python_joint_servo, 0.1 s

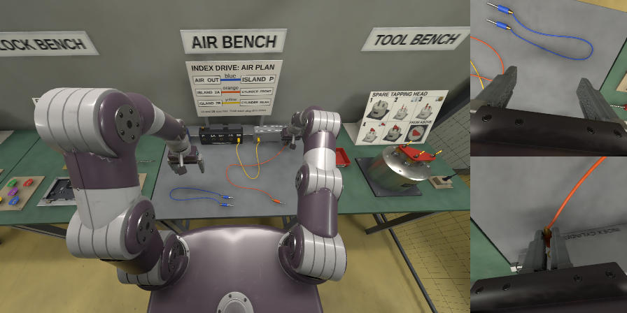R joints 13 72 -13 75 6 31 -18, 626 -307 59, 25 0 -97, 0 100 0, 12. L joints -3 10 16 118 0 36 3, 377 171 200, 0 0 -100, 0 100 0, 94. Torso joints 718. Base. Camera 14 -3 784, 58 -2 -81, -3 -100 0
right.servo_j([0.227, 1.256, -0.219, 1.311, 0.102, 0.549, -0.307])
right.gripper.move(0.012)
left.servo_j([-0.055, 0.179, 0.282, 2.058, 0.000, 0.621, 0.055])
left.gripper.move(0.094)
torso.move(0.718)
base.move(0.000, 0.000, 0.000)

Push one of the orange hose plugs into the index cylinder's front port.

right.servo_j([0.218, 1.327, -0.240, 1.186, 0.090, 0.616, -0.286])
right.gripper.move(0.000)
left.servo_j([-0.055, 0.184, 0.281, 2.053, 0.000, 0.624, 0.054])
